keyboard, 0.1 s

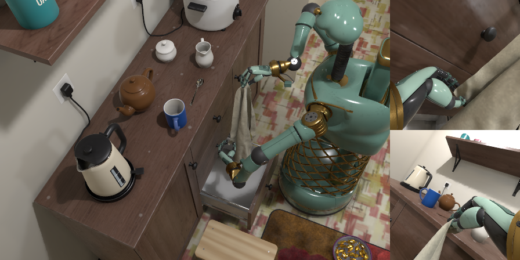R 72 1206 977, -66 71 -25, -75 -64 15, 0, tips 12 34 106, 17 41 105, 2 39 106. L 7 1556 930, 34 14 93, 94 0 -34, 21, tips 13 -22 104, 18 -56 105, 4 -55 105. Camera 2068, -8 84 54, 100 10 0

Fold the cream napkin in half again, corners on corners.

L> x7 index 0 1 0 middle 0 1 0
